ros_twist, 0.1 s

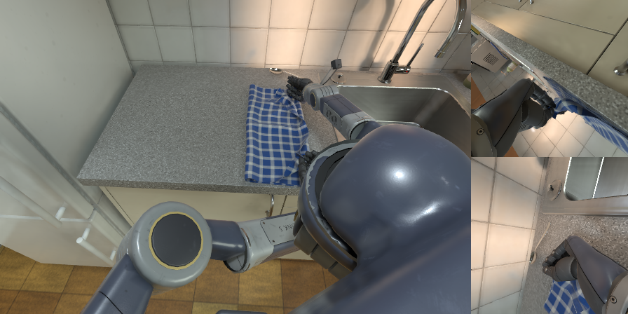R 539 -742 61, 99 -7 -9, -12 -76 -64, 0, tips 15 40 125, 21 49 125, 4 47 125, -12 47 122, -28 49 109. L 271 -466 49, 91 -40 -9, 40 81 42, 0, tips 13 -44 122, 21 -53 126, 5 -52 126, -13 -47 122, -28 -49 109. Camera 88 -53 573, 47 -42 -77, -67 -75 0

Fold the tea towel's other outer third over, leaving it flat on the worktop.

right_twist: {linear: {x: 0.000, y: 0.000, z: 0.000}, angular: {x: 0.00, y: 0.00, z: 0.00}}
right_gripper: {position: 0.000}
right_thumb: {thumb_x: 0.000, thumb_y: 0.000, thumb_z: 0.000}
right_index: {index_x: 0.000, index_y: 0.000, index_z: 0.000}
right_middle: {middle_x: 0.000, middle_y: 0.000, middle_z: 0.000}
right_ring: {ring_x: 0.000, ring_y: 0.000, ring_z: 0.000}
right_little: {little_x: 0.000, little_y: 0.000, little_z: 0.000}
left_twist: {linear: {x: 0.000, y: 0.000, z: 0.000}, angular: {x: 0.00, y: 0.00, z: 0.00}}
left_gripper: {position: 0.000}
left_thumb: {thumb_x: -0.010, thumb_y: 0.130, thumb_z: 0.080}
left_index: {index_x: 0.010, index_y: -0.100, index_z: 0.050}
left_middle: {middle_x: -0.012, middle_y: -0.095, middle_z: 0.034}
left_ring: {ring_x: 0.000, ring_y: -0.065, ring_z: 0.010}
left_little: {little_x: -0.021, little_y: -0.068, little_z: 0.010}
